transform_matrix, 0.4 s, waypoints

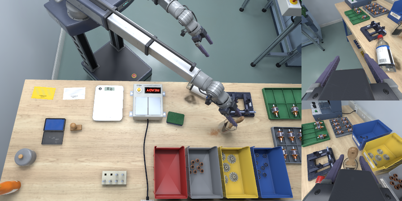R 1063 -21 185, 72 21 -66, 28 -96 0, 50. L 704 204 179, 66 31 -68, 43 -90 0, 80. Camera 909 -525 1104, -22 27 -94, 71 71 4
right matrix: 0.635 0.278 0.721 1.063 0.186 -0.961 0.206 -0.021 0.750 0.004 -0.662 0.185; gripper: 0.050
left matrix: 0.619 0.426 0.660 0.704 0.291 -0.905 0.311 0.204 0.729 -0.001 -0.684 0.179; gripper: 0.080

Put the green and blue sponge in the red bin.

right matrix: 0.635 0.278 0.721 1.042 0.188 -0.961 0.204 -0.027 0.749 0.006 -0.662 0.185
left matrix: 0.622 0.426 0.657 0.704 0.292 -0.905 0.311 0.204 0.727 -0.002 -0.687 0.180
